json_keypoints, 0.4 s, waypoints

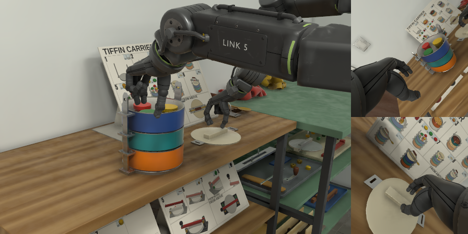R 465 -211 43, 0 0 -100, 87 -49 0, 34, tips 13 19 104, 19 65 105, 5 65 104, -9 34 54, -18 33 49. L 557 247 214, 15 -13 -98, -74 65 -19, 46, tips 13 -10 105, 20 -69 105, 6 -69 105, -8 -34 56, -18 -33 50. Base. Camera 366 941 414, 19 -94 -29, -98 -21 3
{"right": {"points": [465.7, -211.4, 162.6, 441.9, -198.4, 42.7, 488.7, -224.6, 42.5], "thumb": [13.1, 18.9, 103.6], "index": [19.1, 65.4, 105.2], "middle": [5.3, 65.1, 104.2], "ring": [-8.8, 34.3, 54.4], "little": [-17.8, 33.1, 49.3]}, "left": {"points": [539.6, 262.1, 331.9, 532.8, 268.4, 207.8, 581.3, 225.5, 220.5], "thumb": [12.6, -10.1, 104.5], "index": [20.1, -68.6, 105.3], "middle": [5.7, -68.8, 105.1], "ring": [-8.4, -34.2, 55.6], "little": [-17.6, -33.0, 50.2]}, "base": [0.0, 0.0, 0.000]}

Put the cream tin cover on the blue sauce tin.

{"right": {"points": [464.3, -211.0, 136.6, 441.2, -198.4, 16.6, 487.4, -224.1, 16.6], "thumb": [12.9, 15.6, 104.2], "index": [19.5, 62.5, 105.4], "middle": [5.3, 62.6, 104.9], "ring": [-8.8, 33.3, 55.2], "little": [-17.2, 33.1, 50.1]}, "left": {"points": [539.6, 262.1, 331.9, 532.8, 268.3, 207.8, 581.4, 225.4, 220.5], "thumb": [12.5, -10.3, 104.5], "index": [20.1, -68.8, 105.3], "little": [-17.4, -33.1, 50.3]}, "base": [0.0, -0.1, 0.000]}
